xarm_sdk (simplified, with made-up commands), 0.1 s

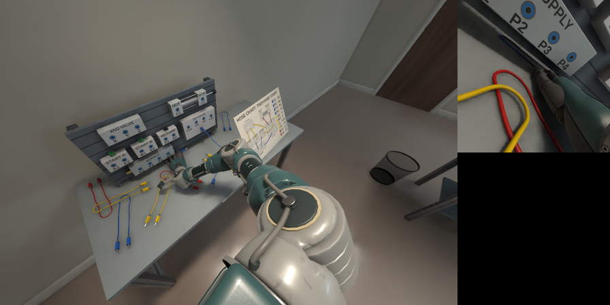R 672 -277 711, 36 -18 -91, 85 -34 41, 29, tips 56 104 74, 27 144 97, 4 152 102, -18 145 97, -40 123 85. Base. Head -50 48. Camera 105 -64 1448, 43 -51 -74, -77 -64 0
arm.set_servo_cartesian([672.3, -276.9, 711.5, 156.1, 1.8, 67.4])
arm.set_gripper_position(260)
arm.move_thumb(55.8, 103.7, 74.2)
arm.move_index(26.9, 143.7, 96.8)
arm.move_middle(4.4, 152.5, 102.4)
arm.move_ring(-17.7, 145.1, 97.2)
arm.move_little(-39.5, 123.1, 84.7)
base.move(0.0, 0.0, 0.0)
head.move(-50.1, 47.9)

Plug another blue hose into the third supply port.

arm.set_servo_cartesian([649.4, -271.7, 717.3, 159.1, 1.9, 69.0])
arm.set_gripper_position(263)
arm.move_thumb(55.6, 103.7, 74.3)
arm.move_index(27.1, 143.2, 97.1)
arm.move_middle(4.4, 153.8, 100.7)
arm.move_ring(-18.1, 144.8, 97.4)
head.move(-49.9, 47.9)
